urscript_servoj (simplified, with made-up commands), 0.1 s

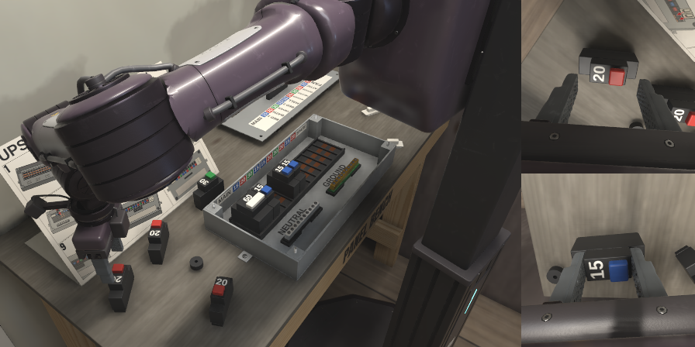R joints 88 97 -120 104 -59 -8 -12, 296 -497 912, 1 0 -100, 96 29 0, 43. L joints 93 99 -121 105 -63 -8 -39, 293 496 925, 0 0 -100, 73 -69 0, 60. Torso joints 852. Base. Camera -269 659 1572, 55 -52 -65, -69 -72 -1
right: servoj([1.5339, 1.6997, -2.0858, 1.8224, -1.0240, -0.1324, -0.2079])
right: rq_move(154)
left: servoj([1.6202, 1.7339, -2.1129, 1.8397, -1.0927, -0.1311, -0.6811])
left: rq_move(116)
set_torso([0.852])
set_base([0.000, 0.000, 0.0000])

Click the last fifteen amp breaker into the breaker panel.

right: servoj([1.5423, 1.7194, -2.0047, 1.9835, -1.1342, -0.1797, -0.3128])
right: rq_move(177)
left: servoj([1.6220, 1.7346, -2.1095, 1.8401, -1.0985, -0.1301, -0.6808])
set_torso([0.851])
set_base([0.000, 0.000, 0.0001])
